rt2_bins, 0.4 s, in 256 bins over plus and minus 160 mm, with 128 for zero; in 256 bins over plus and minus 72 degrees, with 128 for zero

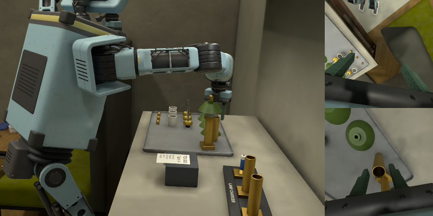R 580 -272 943, 0 0 -100, 38 -92 0, 47. L 353 249 1213, 0 0 -100, 0 100 0, 110. Base. Camera -516 -1195 1382, 62 73 -28, 77 -64 4

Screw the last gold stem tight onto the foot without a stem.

0 127 128 121 128 128 128 147 128 128 128 128 128 128 0 128 128 128
